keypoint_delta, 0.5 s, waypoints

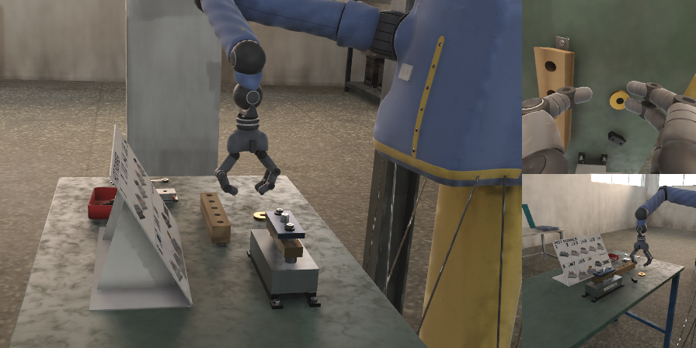R -8 540 1640, 4 100 2, 94 -5 33, 53, tips 0 -38 163, 15 37 164, -15 37 164. Base. Camera 604, 2 29 96, 100 -5 0

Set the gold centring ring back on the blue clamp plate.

R546532469495500506508499490t500500500i500501499m500500500 B500500500
